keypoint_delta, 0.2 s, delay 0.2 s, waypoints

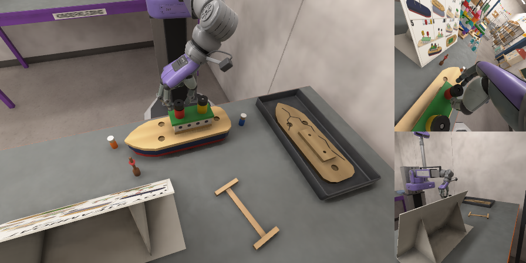R -48 404 422, 0 100 1, -94 0 -34, 38, tips 15 21 122, 24 73 123, 6 73 123, -8 28 71, -17 30 63. Base. Camera 574, 1 79 62, 100 -1 0

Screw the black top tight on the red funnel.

R501500502479500518519499476t500500500i500499500m500500500r499502505l500501503 B500500500
